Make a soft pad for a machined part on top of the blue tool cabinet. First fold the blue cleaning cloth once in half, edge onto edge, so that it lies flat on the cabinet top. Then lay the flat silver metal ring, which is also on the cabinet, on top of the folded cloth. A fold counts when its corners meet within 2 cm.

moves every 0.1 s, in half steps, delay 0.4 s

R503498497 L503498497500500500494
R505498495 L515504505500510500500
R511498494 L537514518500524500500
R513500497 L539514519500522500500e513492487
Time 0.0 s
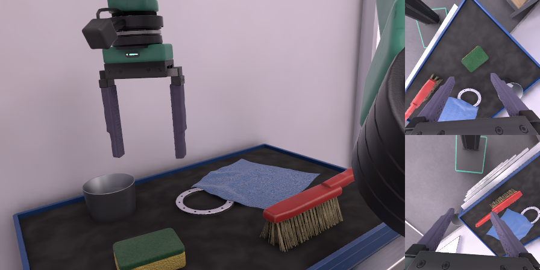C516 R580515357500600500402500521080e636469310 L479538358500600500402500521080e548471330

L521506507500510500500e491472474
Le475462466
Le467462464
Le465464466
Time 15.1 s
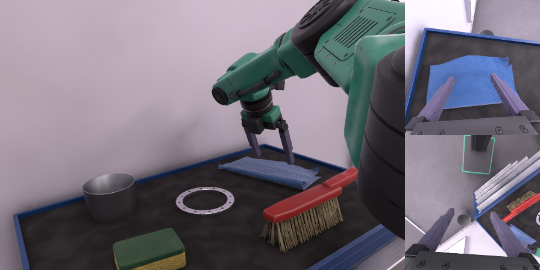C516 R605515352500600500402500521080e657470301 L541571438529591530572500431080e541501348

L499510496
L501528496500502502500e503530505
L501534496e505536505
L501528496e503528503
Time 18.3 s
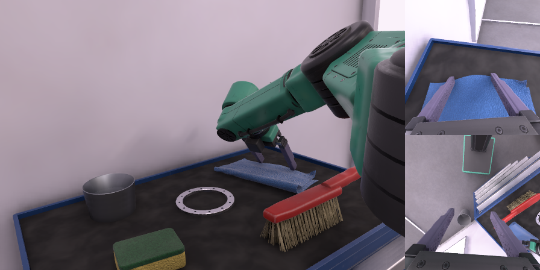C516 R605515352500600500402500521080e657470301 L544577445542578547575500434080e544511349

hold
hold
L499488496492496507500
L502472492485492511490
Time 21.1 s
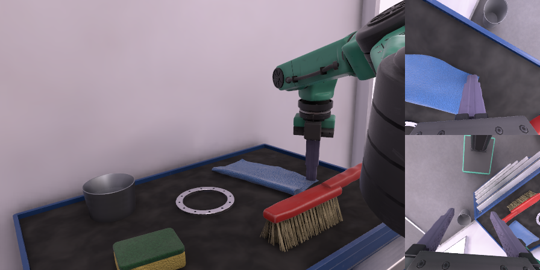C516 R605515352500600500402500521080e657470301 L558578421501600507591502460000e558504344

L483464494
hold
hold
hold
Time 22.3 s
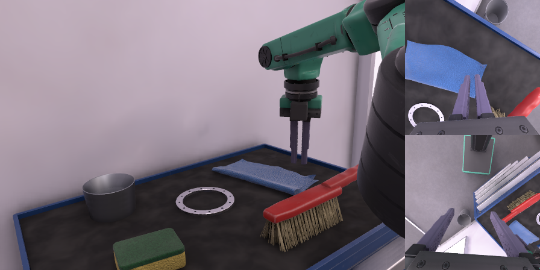C516 R605515352500600500402500521080e657470301 L549567419502600507593501462017e559496341

L398498451500486500500
L430524464500490500500
L467546482
L491536494500498502500
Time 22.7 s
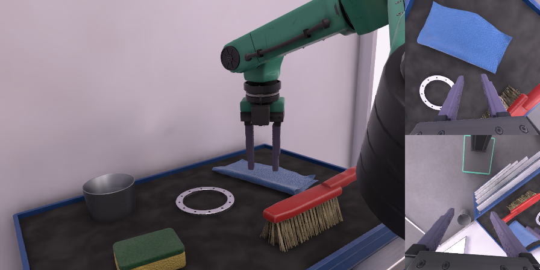C516 R605515352500600500402500521080e657470301 L526565407503600509596500472039e558487337

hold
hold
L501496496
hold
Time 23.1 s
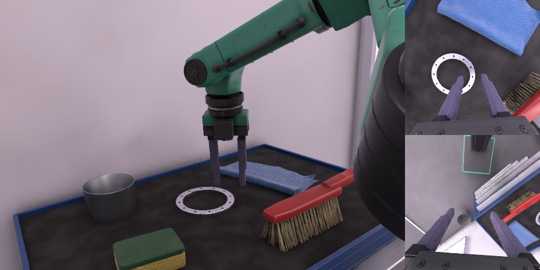C516 R605515352500600500402500521080e657470301 L510570399503599510598499478039e553485339

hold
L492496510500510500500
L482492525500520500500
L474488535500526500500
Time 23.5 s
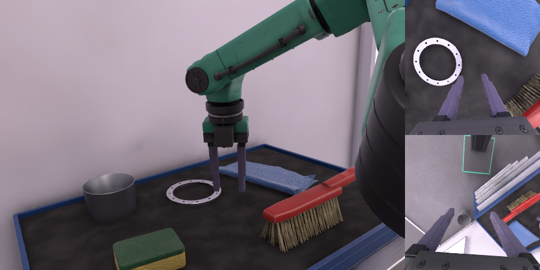C516 R605515352500600500402500521080e657470301 L510572399502600509598500479039e553486339

L471490539500528500500
L475500531502524500500
L484510519502516500500
L494508509502508498500
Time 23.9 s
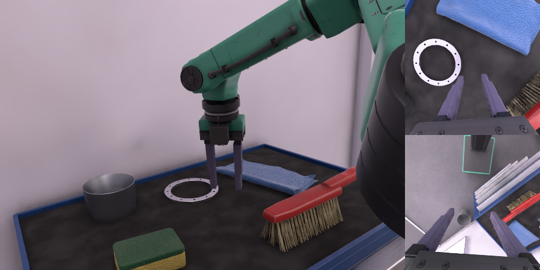C516 R605515352500600500402500521080e657470301 L508571402503600509596500472039e550487341

hold
hold
hold
hold
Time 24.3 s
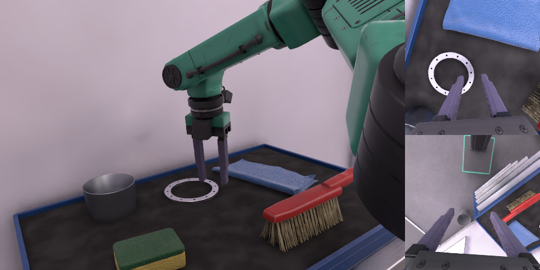C516 R605515352500600500402500521080e657470301 L502572409504600508590500455039e541491345

hold
L500512498
L501526496
L501530496
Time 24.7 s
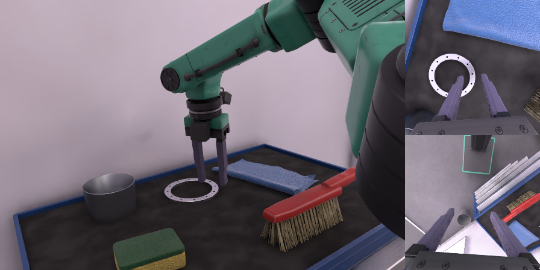C516 R605515352500600500402500521080e657470301 L502572410505599509589500455039e540491345

L503528497500500502500
L502514498
L502502498
hold
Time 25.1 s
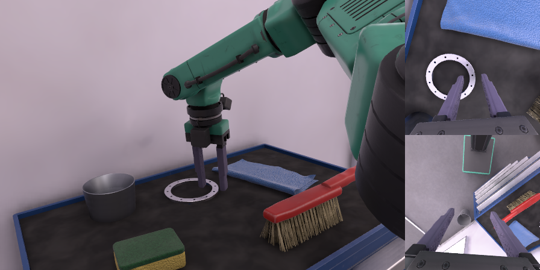C516 R605515352500600500402500521080e657470301 L502576410505599509589500455039e540492346

L501498496500500500461
hold
hold
hold
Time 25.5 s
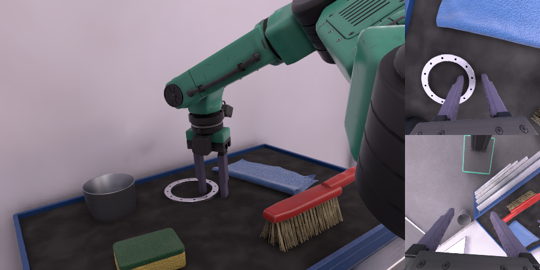C516 R605515352500600500402500521080e657470301 L502579410504600509589500455039e540494346

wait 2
L508470500
L522444503500504500500
L553448512502512500500
L582466518500520500500
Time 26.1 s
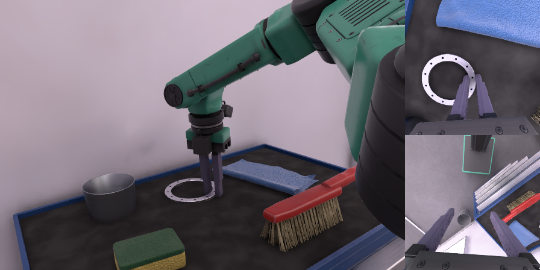C516 R605515352500600500402500521080e657470301 L502579410504600509589500454013e540494346

L597482523500526500500
L601494524500528500500
L601498524500528498500
L595502523500526498500
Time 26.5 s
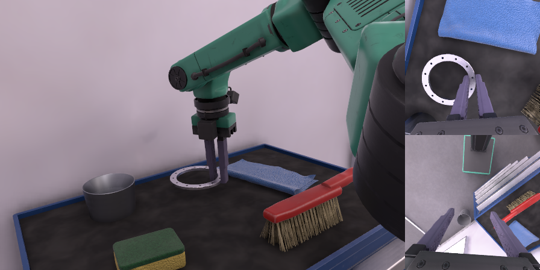C516 R605515352500600500402500521080e657470301 L508571412505599509587500451013e543491344

L578514519502518498500
L557524512502512500500
L529516506
L508504500
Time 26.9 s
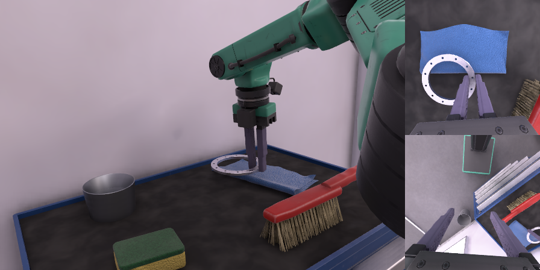C516 R605515352500600500402500521080e657470301 L530569418506600507575500434013e549493344

hold
hold
hold
hold
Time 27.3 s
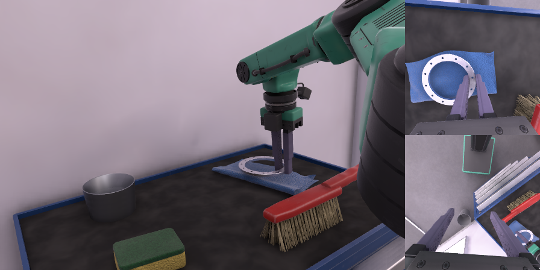C516 R605515352500600500402500521080e657470301 L543573421507600507568500427013e551498345

L500508498
L500518498
L499520496
L499518496500500498519
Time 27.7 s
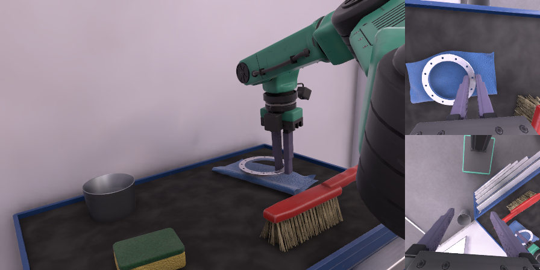C516 R605515352500600500402500521080e657470301 L543573421507600507568500427013e551498345

hold
hold
hold
hold
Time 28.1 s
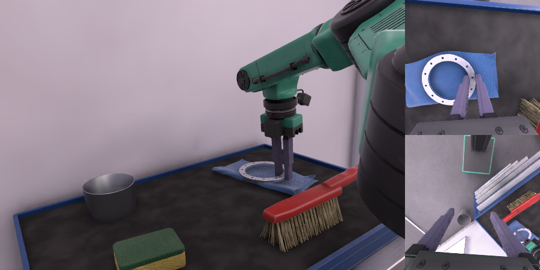C516 R605515352500600500402500521080e657470301 L543577421507600507568500427013e551500345

hold
L501474496500500500504
L499448494500500500518
L497428485
L498416471500500500518
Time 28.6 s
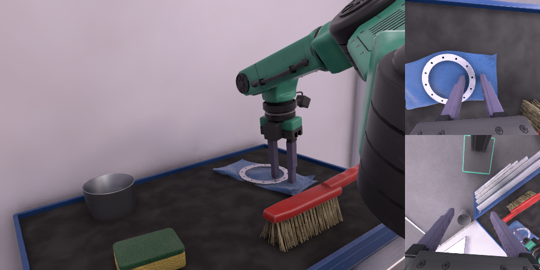C516 R605515352500600500402500521080e657470301 L543578421508599507568500427032e551500345

L499414459
L497422450500500500512
L496434454e516456465
L498448463e508468473
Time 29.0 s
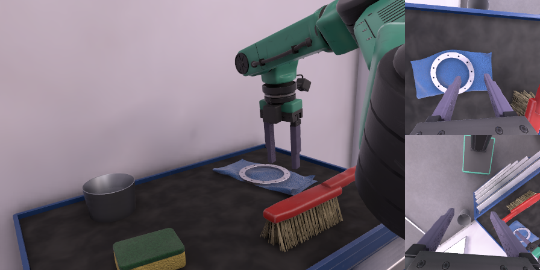C516 R605515352500600500402500521080e657470301 L542566420508599507568500427064e552495343

L499472477e505486489
Le500498500
hold
L500498498
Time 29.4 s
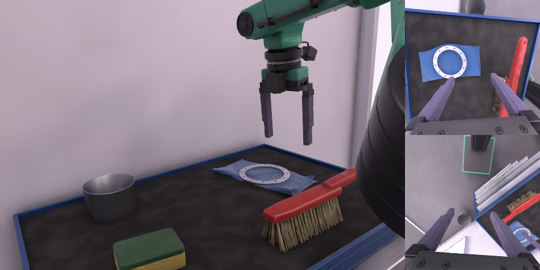C516 R605515352500600500402500521080e657470301 L542550410508599508568500427080e558483335

hold
hold
hold
hold
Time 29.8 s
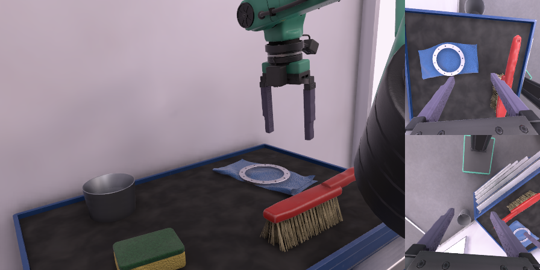C516 R605515352500600500402500521080e657470301 L542548409508599507568500427080e559481333

hold
hold
hold
hold
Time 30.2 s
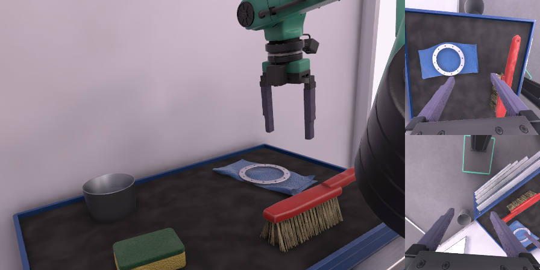C516 R605515352500600500402500521080e657470301 L542548409508599507568500427080e559481333

hold
hold
hold
hold
